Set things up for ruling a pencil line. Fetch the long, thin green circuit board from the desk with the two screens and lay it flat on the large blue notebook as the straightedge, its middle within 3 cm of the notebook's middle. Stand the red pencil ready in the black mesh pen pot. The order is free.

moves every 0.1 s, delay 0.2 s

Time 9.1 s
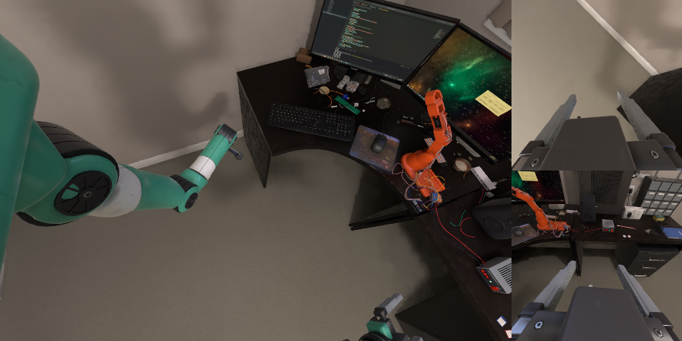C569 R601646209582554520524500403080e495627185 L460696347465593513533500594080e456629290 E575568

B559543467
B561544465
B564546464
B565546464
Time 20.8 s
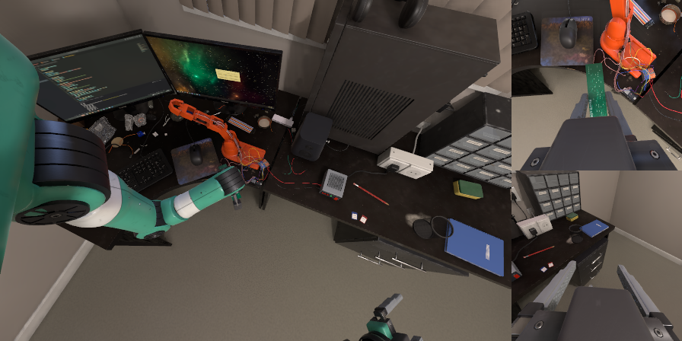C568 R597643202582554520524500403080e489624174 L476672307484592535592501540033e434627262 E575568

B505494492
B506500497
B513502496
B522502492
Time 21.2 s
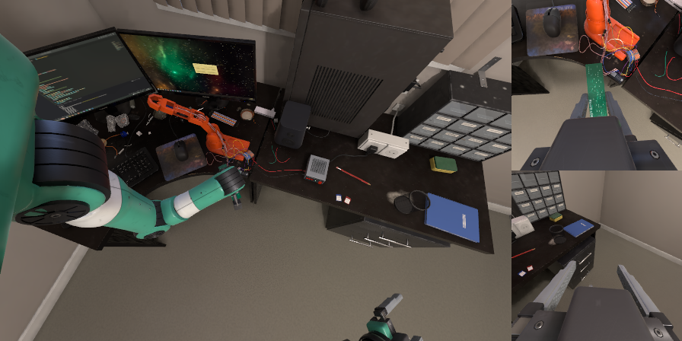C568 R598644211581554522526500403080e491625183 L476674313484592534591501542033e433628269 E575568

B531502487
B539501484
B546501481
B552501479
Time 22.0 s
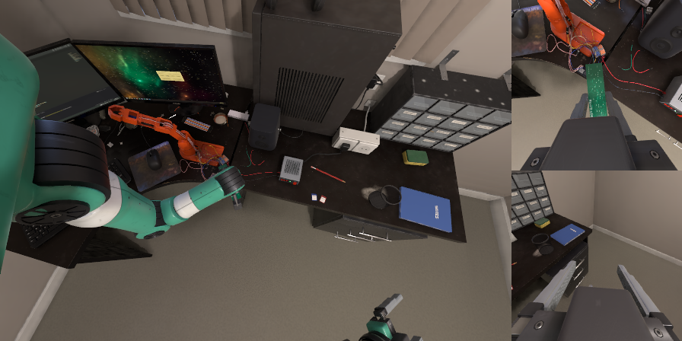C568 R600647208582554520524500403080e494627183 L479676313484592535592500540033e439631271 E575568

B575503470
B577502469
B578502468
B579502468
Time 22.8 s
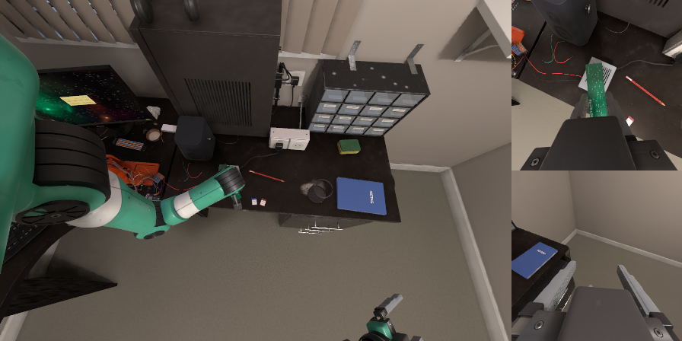C568 R604645208582554520523500403080e498626182 L484675313485592535592500540033e444630271 E575568

B568502473
B563502475
B557502476
B551502479
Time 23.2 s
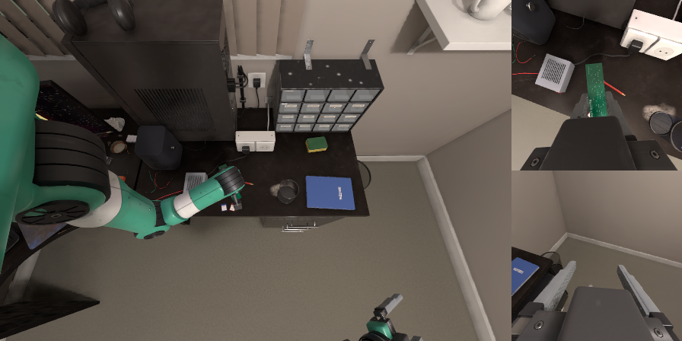C567 R600645211582554521525500403080e494626184 L478674315484592534591500541033e437629272 E575568

B544502482
B537502485
B530502488
B522501491
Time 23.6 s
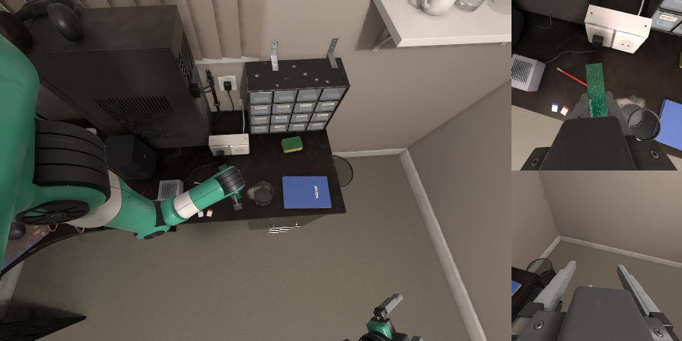C568 R600640208582554521525500403080e494621180 L478669311484592534591500541033e436624267 E575568

B514501494
hold
hold
hold
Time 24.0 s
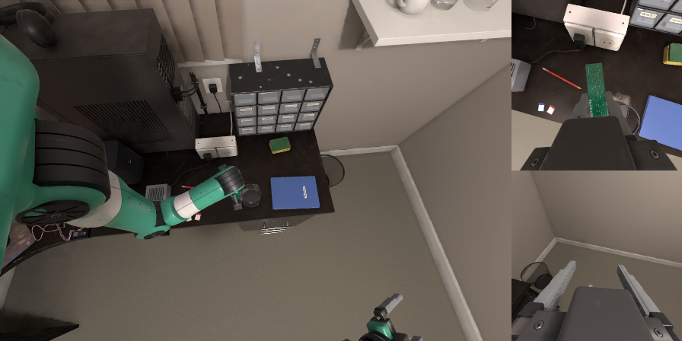C568 R598645210582554521526500403080e490626182 L475674312484593534591500542033e432629268 E575568

hold
hold
L506502499500502500500
L515505498500505500500
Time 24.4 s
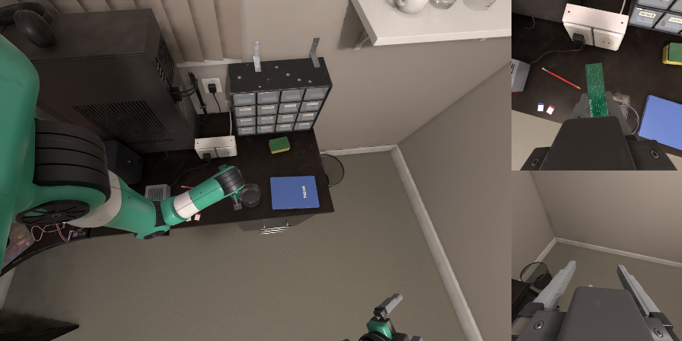C568 R597645210581554522526500403080e489625181 L474674312484593534591500542033e431629268 E575568

L530510496500510500500
L544515494500515500500
L557520493500519500500
L565522491499522499500
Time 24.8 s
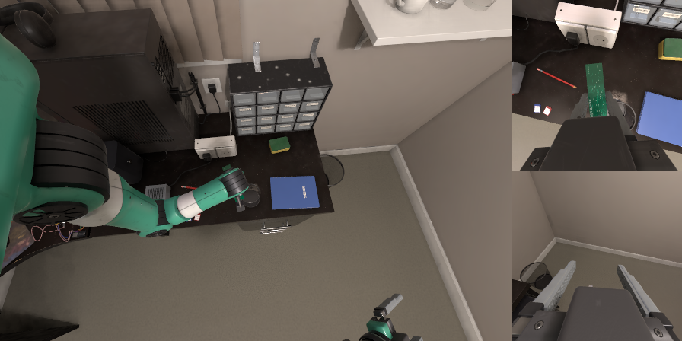C568 R597645210581554522526500403080e489625181 L480677311486592536594501535033e434629270 E575568

L570524490499524499500
L573524489499525499500
L574525489499525499500
L574525489499525499500
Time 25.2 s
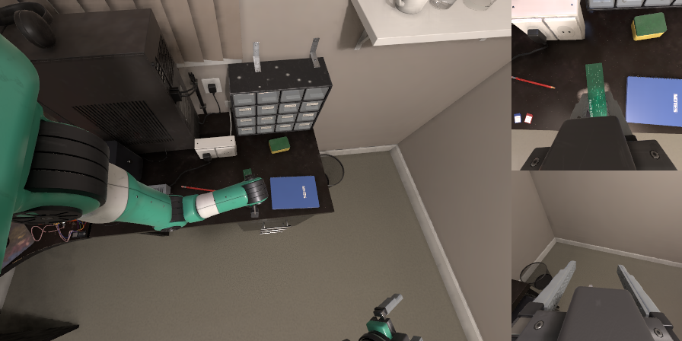C568 R597645210582554522526500403080e489625181 L500683309494592538599501513033e446629273 E575568

L573525489499525499500
L571525489499524499500
L564525490499522499500
L553524491499518499500
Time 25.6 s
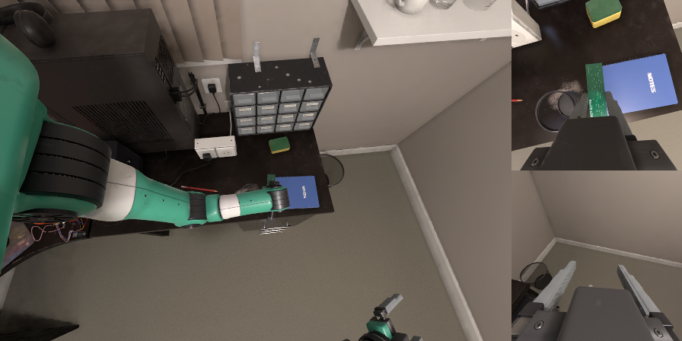C568 R597645210582554522526500403080e489625181 L522691306504593538599501487033e461627274 E575568

L537521494499513499500
L523517496499508499500
L511512498
L505507499500502499500
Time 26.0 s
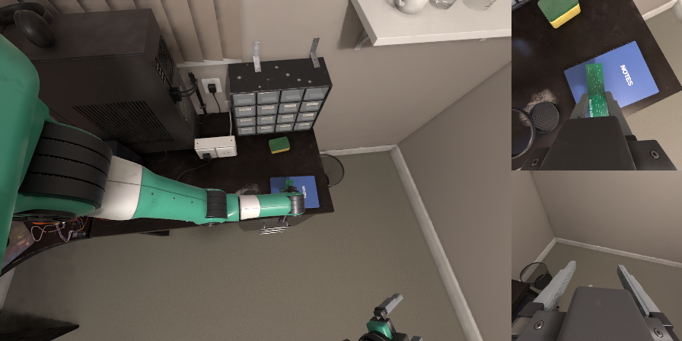C568 R597645210582554522526500403080e489625181 L536698303510593536596501472033e473622275 E575568

hold
hold
hold
hold
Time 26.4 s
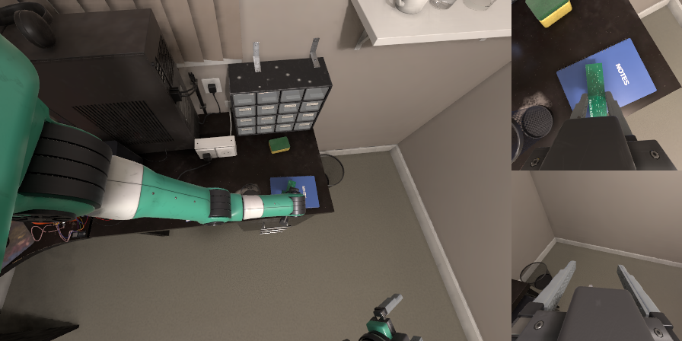C568 R597645210581554522526500403080e489625181 L537700303511593536595500470033e474621275 E575568

L502501502500503500500
L504503503500506500500
L508506506501512500500
L512508509501518499500
L515510511502523499500
L516511512502525498500
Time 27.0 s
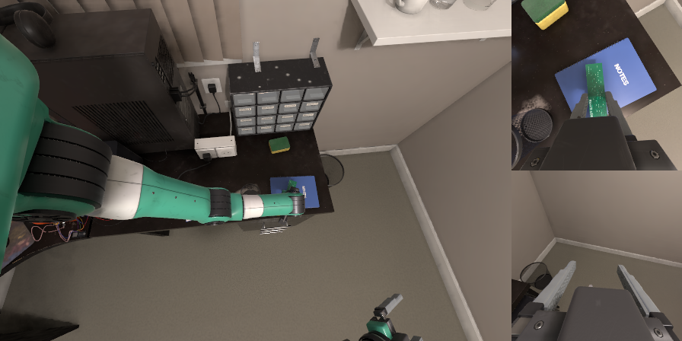C568 R597645210581554522526500403080e489625181 L538700304513593536594500466033e474621275 E575568

L515512511502523499500
L513513509501520499500
L509514507501514499500
L506515504500509499500
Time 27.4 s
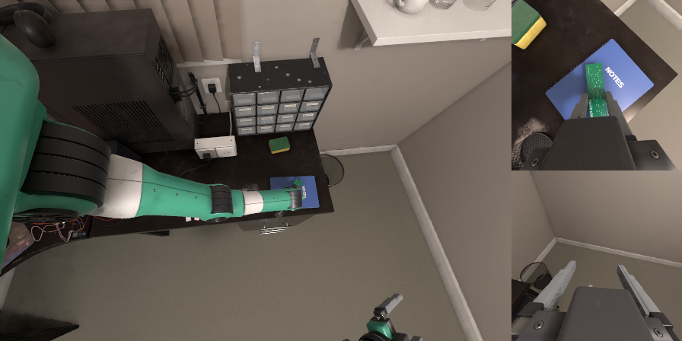C568 R597645210581554522526500403080e489625181 L543704308523592533582500442033e476620278 E575568

L503513502
L501510501500502500500
L501506500
hold
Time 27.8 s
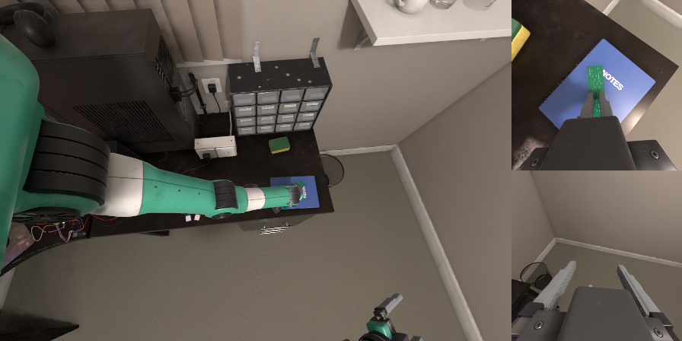C568 R597645210581554522526500403080e489625181 L545708309527591530575500434000e479618279 E575568

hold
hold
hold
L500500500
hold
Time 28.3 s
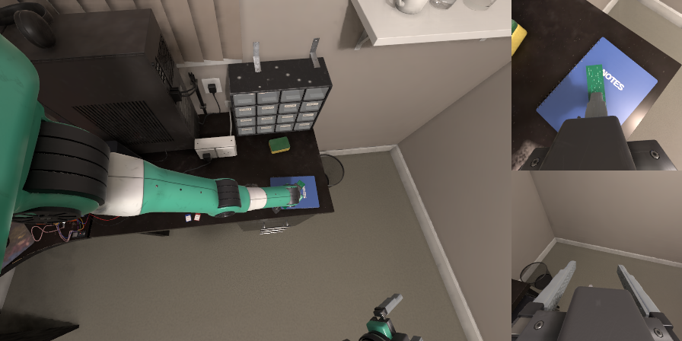C568 R597645210581554522526500403080e489625181 L545709309527591530575500434000e480618280 E575568

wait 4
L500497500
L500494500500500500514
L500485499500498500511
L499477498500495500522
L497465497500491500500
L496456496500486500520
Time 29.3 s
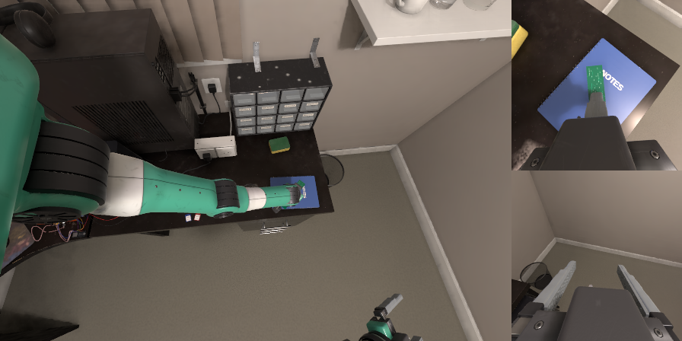C568 R597645210581554522526500403080e489625181 L545707309526591531576500435012e477619279 E575568

L494448495500482500500
L493445494500479500500
L494446493500479500500
L494451494501480500500
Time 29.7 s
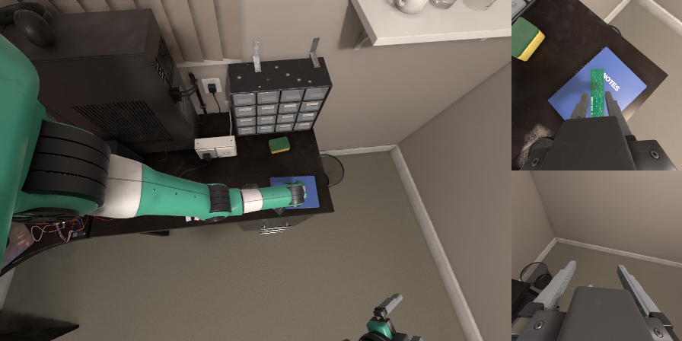C568 R597645210581554522526500403080e489625181 L544696308523591533582500443032e473622277 E575568

L496461495501484500500
L497472497500488500500
L498483498500493501500
L499491499500496501500
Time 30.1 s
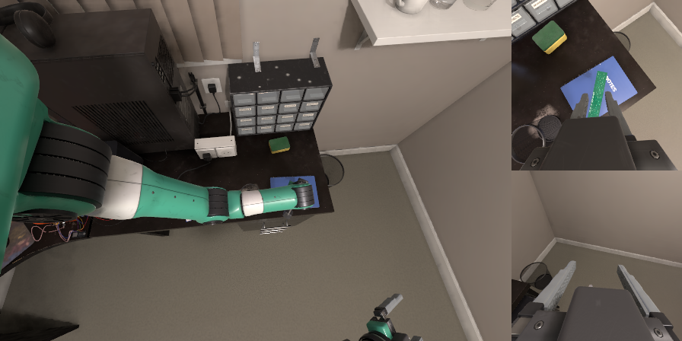C568 R597645210581554522526500403080e489625181 L542681306517591537592499461032e473622275 E575568

hold
L500499500
hold
hold
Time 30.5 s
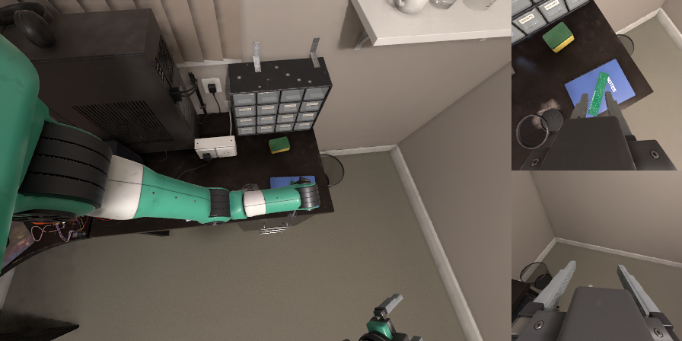C568 R597645210581554522526500403080e489625181 L542677306513591539594500467032e474621275 E575568

B498497502
B494486508
B487471517
B481457526
B477448532
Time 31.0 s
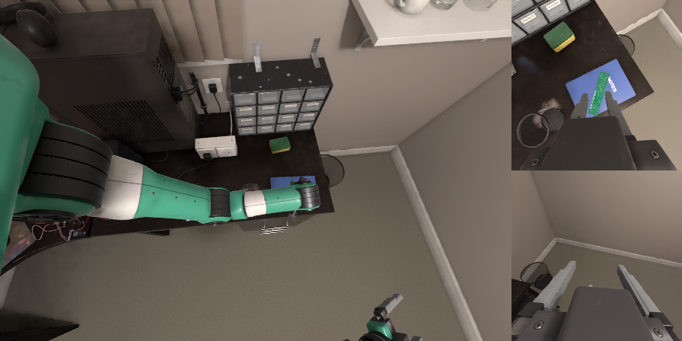C567 R597645209581554523527500404080e489626177 L540677304513591539595500468032e473621271 E575568

B477445533
B478447531
B481456527
B486469520
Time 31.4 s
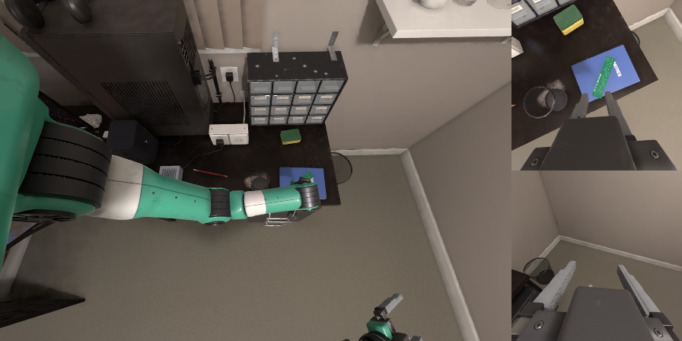C568 R598644207581554523527500404080e491624175 L541676302513591539595500468032e473620268 E575568

B493485510
hold
hold
hold
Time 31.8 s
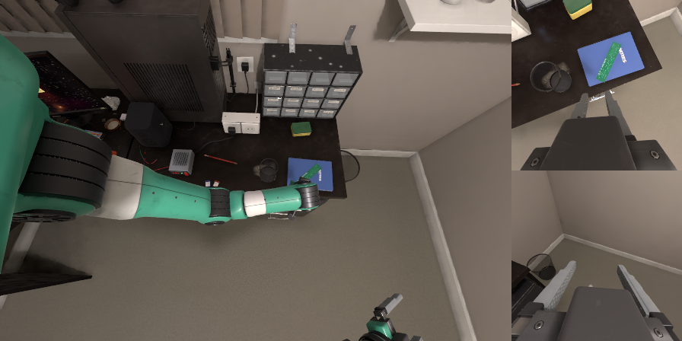C569 R599646210581554524528500404080e492627180 L541678305512591539595500469032e474622273 E575568

hold
hold
L497500504500497500500
L492500510499493500500
L484500520498486500500
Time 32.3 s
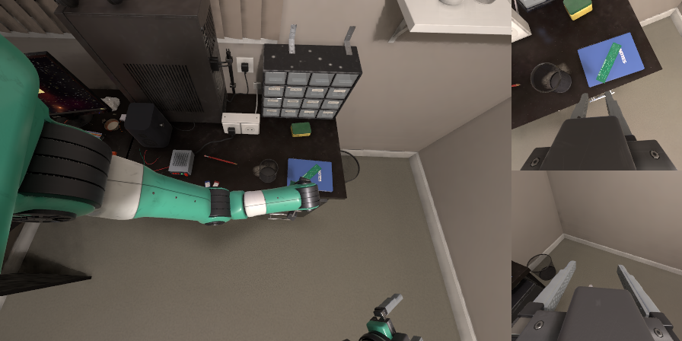C569 R599646211581554524528500404080e492627180 L541678305512591539595500469032e474622273 E575568

L476500529497479499500
L467500538497472499500
L460501544497466499500
L455504546497463499500
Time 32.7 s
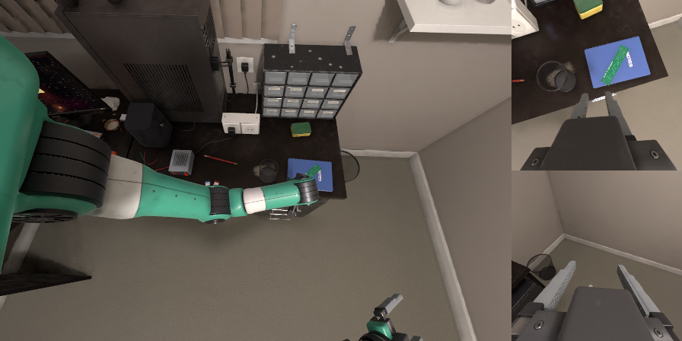C569 R599646211581554524528500404080e492627180 L536678311507592538599499483032e473623276 E575568

L451506545497461500500
L448509542497461500500
L447511538498461500500
L445514535498461500500
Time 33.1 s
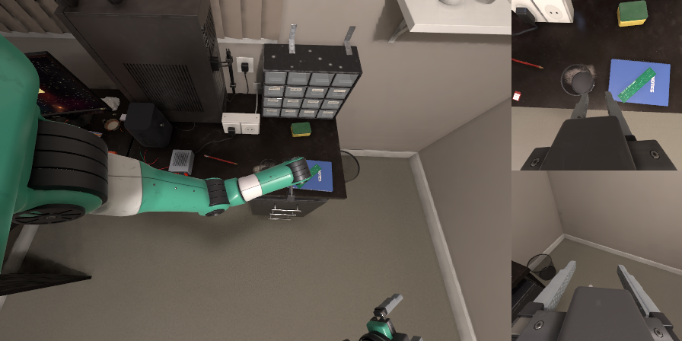C569 R599646211581554524528500404080e492627180 L523679324494593535598498521032e471623281 E575568

L445517532499461500500
L444520528499461500500
L443522525499460500500
L442525521500460501500
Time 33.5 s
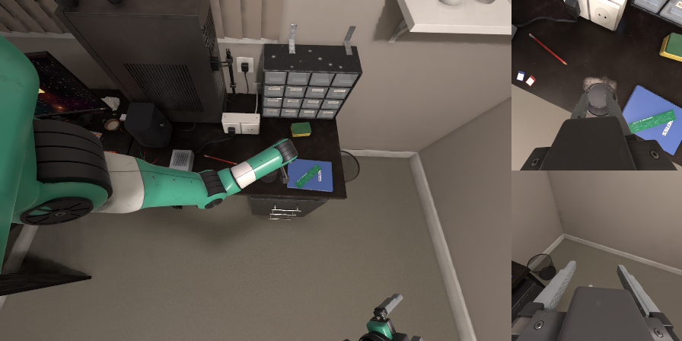C569 R599646211581554524528500404080e492627180 L506683334482594528582499558032e467624286 E575568

L443527518500461501500
L447527514500465501500
L453525510500469501500
L464520507500476501500
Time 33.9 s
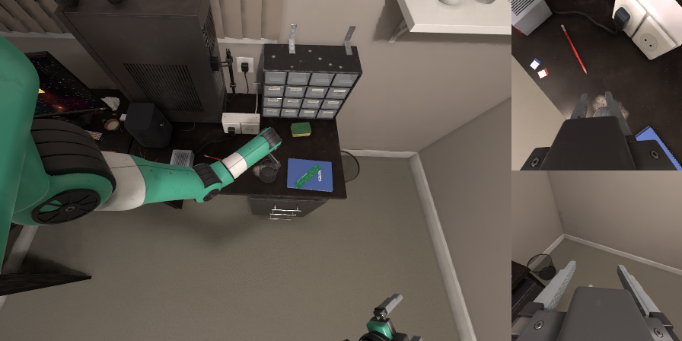C569 R599646211581554524528500404080e492627180 L489691340472594517552500586032e463624290 E575568

L474514504500483501500
L486508502501490501500
L493504501
hold
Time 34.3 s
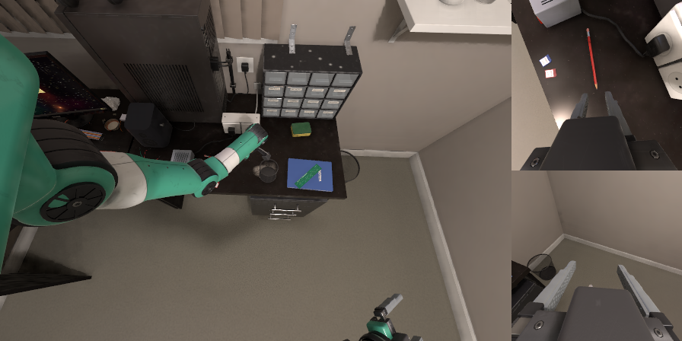C569 R599646211581554524528500404080e492627180 L478697342468594509529500596032e461624293 E575568

L499501500500499500500
hold
hold
hold
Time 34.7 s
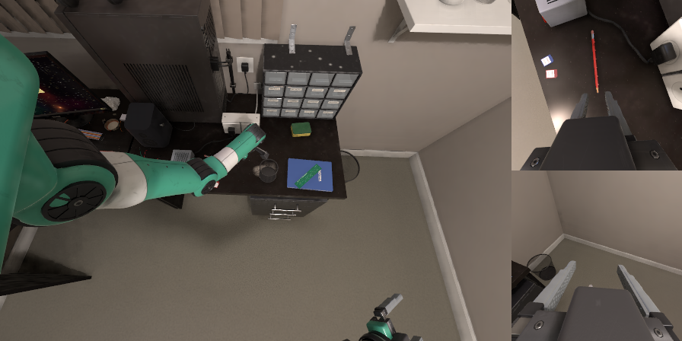C569 R599646211581554524528500404080e492627180 L477698343467594509526500597032e461624293 E575568

L496503501
L492508503
L483517505
L476525507
L473530508
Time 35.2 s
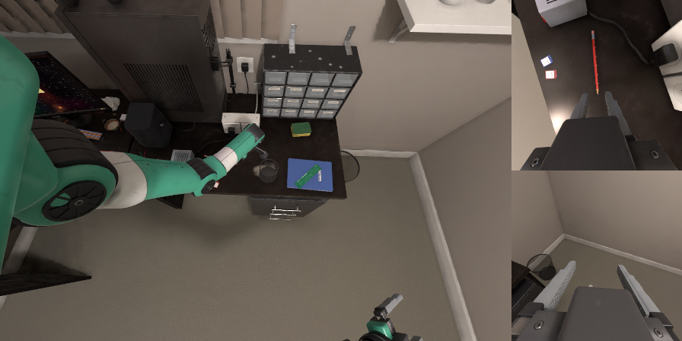C569 R599646211581554524528500404080e492627180 L475699343467594509525500597032e460624293 E575568

L473531508
L480529506500500500500
L487524504
L493518502
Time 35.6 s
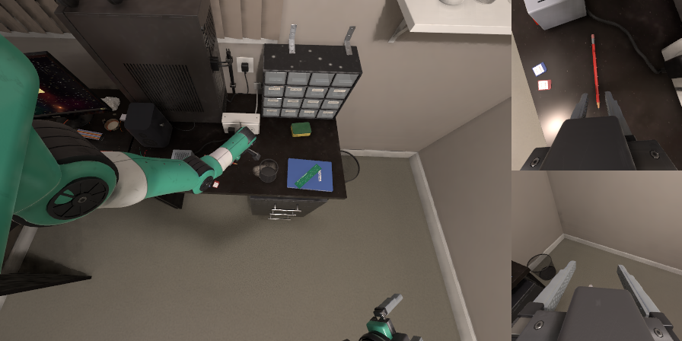C569 R599646211581554524528500404080e492627180 L468707345467594508525500597032e458624295 E575568

L497513501
hold
hold
hold
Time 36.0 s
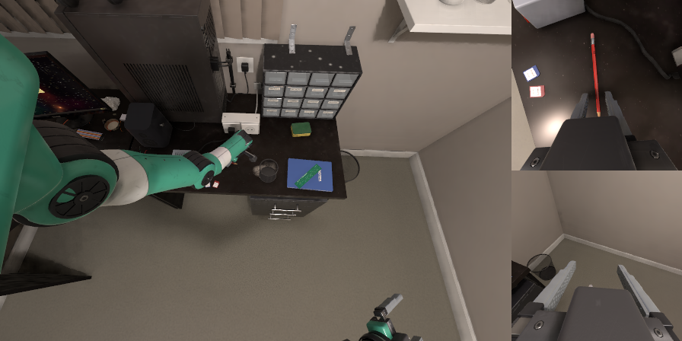C569 R599646211581554524528500404080e492627180 L465713346467594508525500597032e459622298 E575568

L500501500500500500468
hold
hold
hold
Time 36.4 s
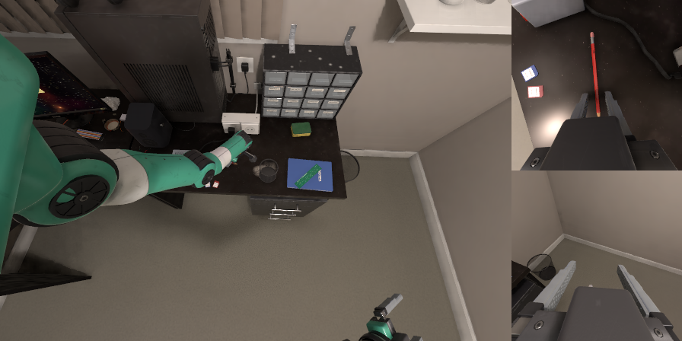C569 R599646211581554524528500404080e492627180 L465714346467594508525500597023e459622298 E575568

hold
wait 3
L500495500
L501489500501500500500
L503478500504498500500
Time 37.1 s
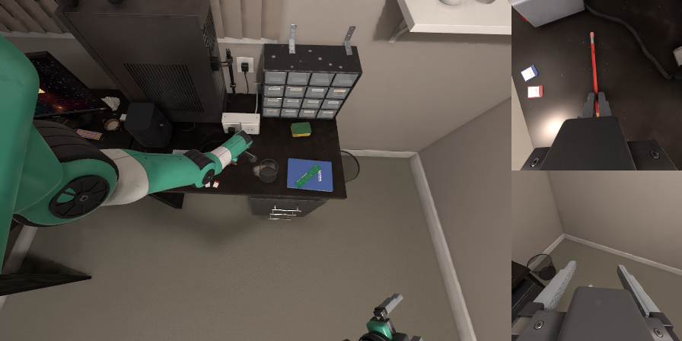C569 R599646211581554524528500404080e492627180 L465714346467594508525500597006e459622298 E575568

L505466501508495500500
L510452501515490500500
L515441501523485498500
L522433501532480495500
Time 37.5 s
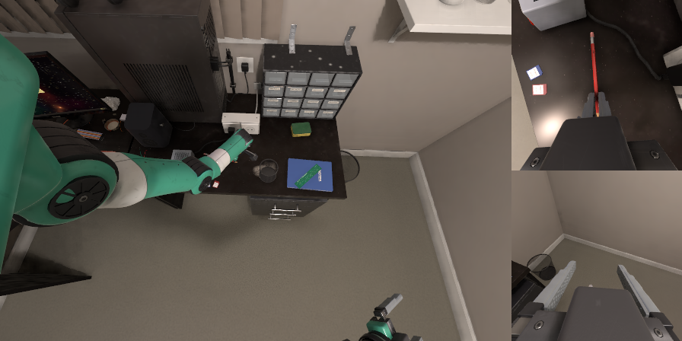C569 R599646211581554524528500404080e492627180 L467705346467593513522494597006e456625292 E575568

L528429500539476491500
L533429499544475484500
L538431497546475477500
L541436494545477469500
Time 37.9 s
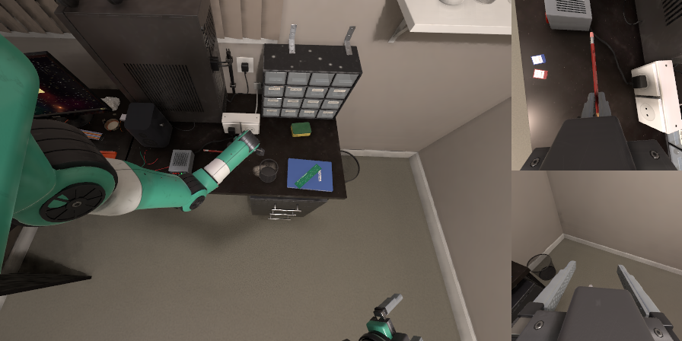C569 R599646211581554524528500404080e492627180 L474685347467586538500459591006e453629281 E575568

L544441490543479463500
L547448486540483457500
L547454482537486452500
L548462477532490447500
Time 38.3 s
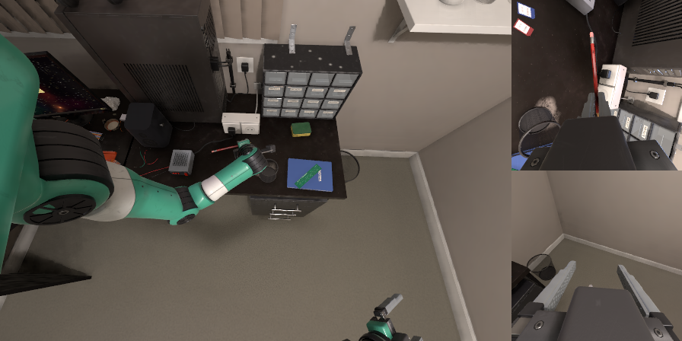C569 R599646211581554524528500404080e492627180 L487667345480570569463430561006e448630273 E575568

L547468472527494443500
L545476467522499441500
L542483463517502441500
L537489463512505445500
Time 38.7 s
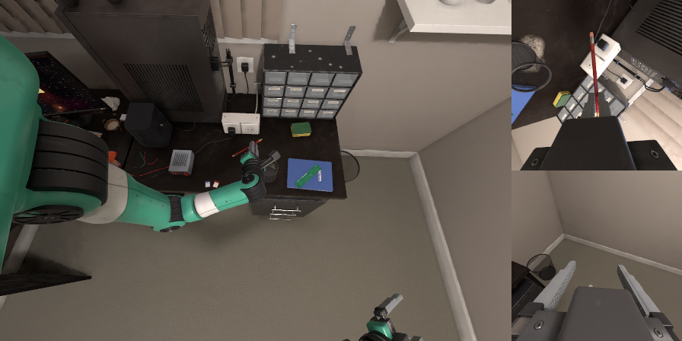C569 R599646211581554524528500404080e492627180 L501657338505548588423446534006e440631268 E575568

L531493466508507451500
L523497472505507462500
L516499479503506473500
L510500487501504484500
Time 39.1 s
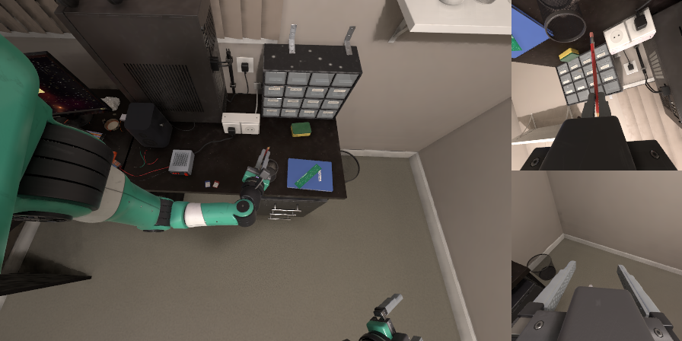C569 R599646211581554524528500404080e492627180 L511654328529527592407487533006e433630268 E575568

hold
hold
L501500499500500499500
hold
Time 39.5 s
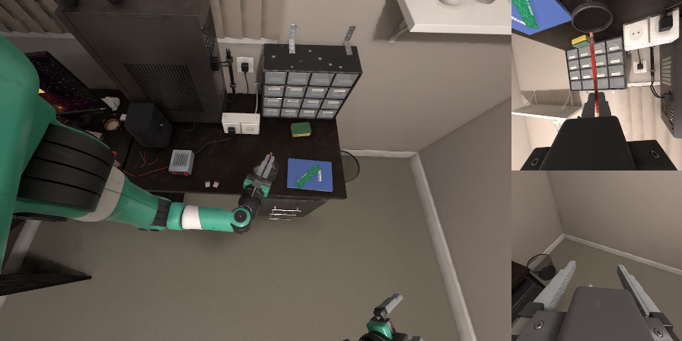C569 R599646211581554524528500404080e492627180 L513654324536521591407500537006e432630269 E575568

L500500500
L500501500
L500506500
L499513500
L499525499499500500500
L499536498499500501500
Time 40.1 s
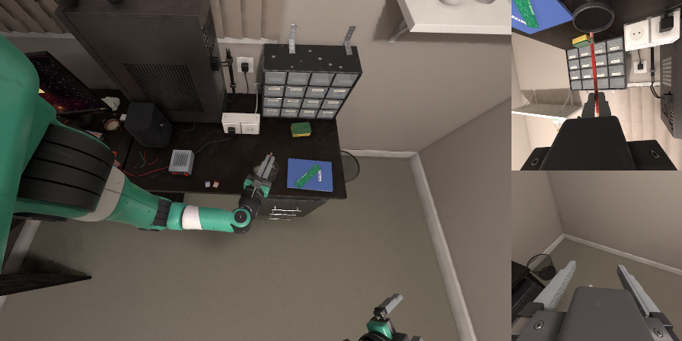C569 R599646211581554524528500404080e492627180 L513654324536521591407500536006e432630269 E575568

L499546496498500501500
L498550495498500501500
L497549493497500501500
L497544493
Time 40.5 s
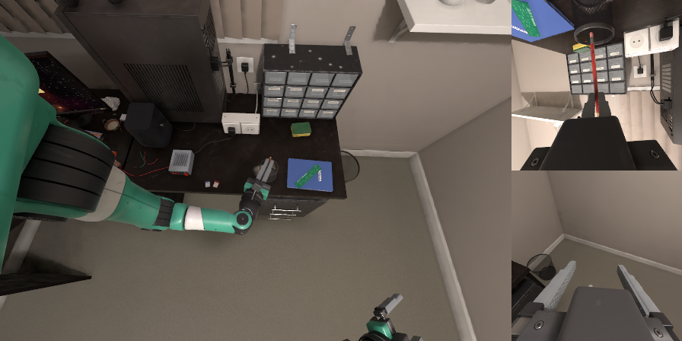C569 R599646211581554524528500404080e492627180 L513665324535521591407500536006e435631269 E575568

L497537493
L498530495
L498521497
L499514499
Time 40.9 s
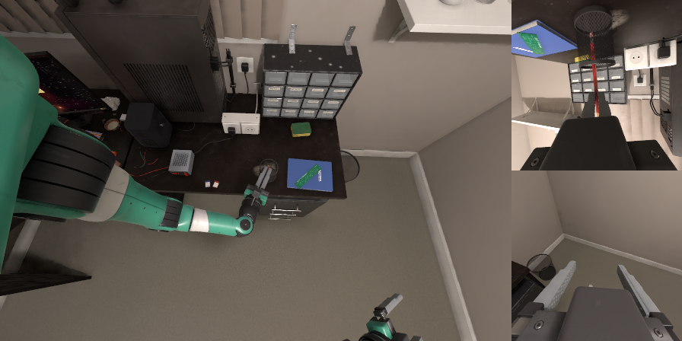C569 R599646211581554524528500404080e492627180 L512678322535523591407500536006e440631268 E575568

hold
hold
hold
hold
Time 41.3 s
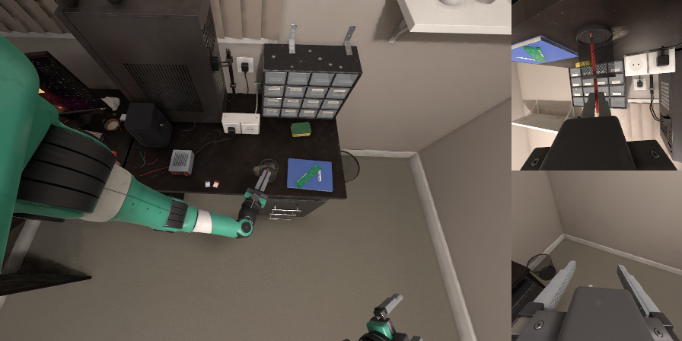C569 R599646211581554524528500404080e492627180 L512682321535524590407500536006e442631268 E575568

L500500500500500500526
hold
hold
hold
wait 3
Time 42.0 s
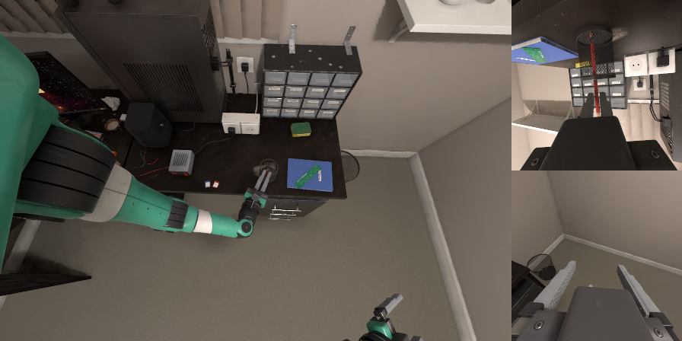C569 R599646211581554524528500404080e492627180 L512682321535524590407500536025e442631268 E575568

hold
L500500499
L498498496
L496494491
L492488482
L489482472
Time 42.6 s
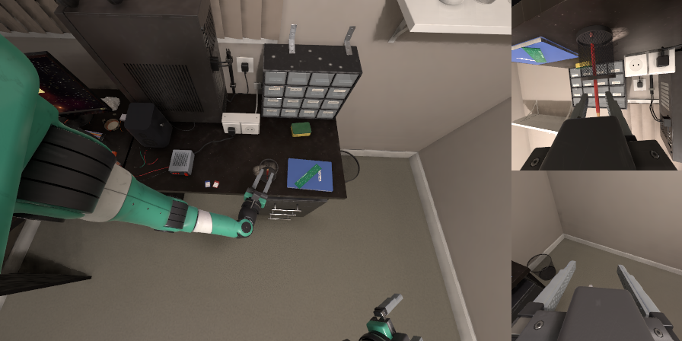C569 R599646211581554524528500404080e492627180 L512682321535524590407500536032e442631268 E575568

L485476463
L482472457
L481471456501500500500
L482473459
